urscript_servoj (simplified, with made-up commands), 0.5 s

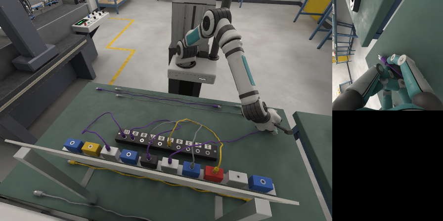R joints -31 40 83 54 67 101, 501 485 14, -36 65 -67, -25 -76 -61, 24, tips 0 23 110, 12 -5 146, -16 -18 82, -9 10 146, -23 -8 146. Torso joints 510. Base. Camera 1047 88 619, -65 -15 -75, -22 97 0
servoj([-0.5430, 0.7056, 1.4399, 0.9412, 1.1710, 1.7597])
rq_move(216)
set_thumb([0.000, 0.023, 0.110])
set_index([0.012, -0.005, 0.146])
set_middle([-0.016, -0.018, 0.082])
set_ring([-0.009, 0.010, 0.146])
set_little([-0.023, -0.008, 0.146])
set_torso([0.510])
set_base([0.000, 0.000, 0.0000])

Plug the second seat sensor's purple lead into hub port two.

servoj([-0.5433, 0.7071, 1.4417, 0.9405, 1.1688, 1.7594])
rq_move(227)
set_thumb([0.000, 0.028, 0.100])
set_index([0.003, 0.002, 0.140])
set_middle([-0.013, -0.017, 0.093])
set_ring([0.001, 0.002, 0.139])
